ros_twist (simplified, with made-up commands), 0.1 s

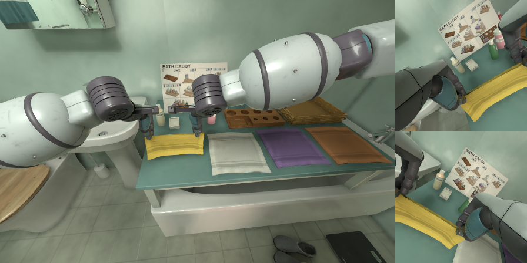R 685 -50 136, 2 0 -100, 100 -1 2, 0, tips 22 45 153, 29 64 155, 7 62 153. L 687 147 137, 1 0 -100, -100 1 -1, 0, tips 21 -45 153, 28 -65 155, 6 -64 154. Base. Head -6 41. Camera 240 -8 526, 75 -7 -66, -10 -100 0

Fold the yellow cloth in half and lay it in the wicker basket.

right_twist: {linear: {x: 0.000, y: 0.000, z: 0.000}, angular: {x: 0.00, y: 0.00, z: 0.00}}
right_gripper: {position: 0.000}
right_thumb: {thumb_x: 0.000, thumb_y: 0.000, thumb_z: 0.000}
right_index: {index_x: 0.000, index_y: 0.000, index_z: 0.000}
right_middle: {middle_x: 0.000, middle_y: 0.000, middle_z: 0.000}
left_twist: {linear: {x: 0.000, y: 0.000, z: 0.000}, angular: {x: 0.00, y: 0.00, z: 0.00}}
left_gripper: {position: 0.000}
left_thumb: {thumb_x: 0.000, thumb_y: 0.000, thumb_z: 0.000}
left_index: {index_x: 0.000, index_y: 0.000, index_z: 0.000}
left_middle: {middle_x: 0.000, middle_y: 0.000, middle_z: 0.000}
cmd_vel: {linear: {x: 0.000, y: 0.000}, angular: {z: 0.00}}
head: {pan: 0.00, tilt: 0.00}
